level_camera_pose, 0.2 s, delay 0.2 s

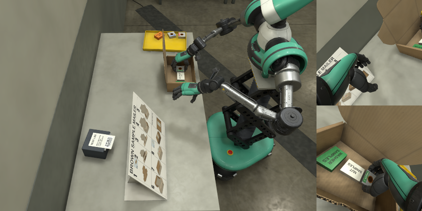R 136 1184 1265, 0 100 0, -100 0 1, 43, tips 16 17 124, 21 76 125, 4 76 125, -12 75 122, -28 84 110. L 130 1033 898, -18 98 7, 92 19 -34, 69, tips 14 -5 124, 21 -89 125, 4 -89 125, -12 -90 122, -28 -91 108. Base. Camera 1208, 0 77 63, 100 0 0
R534796566500600500400500501043t500500500i500500500m500500500r500500500l500500500 L533758475482598507592519466069t500500500i500500500m500500500r500500500l500500500 B500500500

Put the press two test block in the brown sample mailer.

R534796566500600500400500501030t499500500i500499500m500499500r500499500 L533758474482598507592519466070
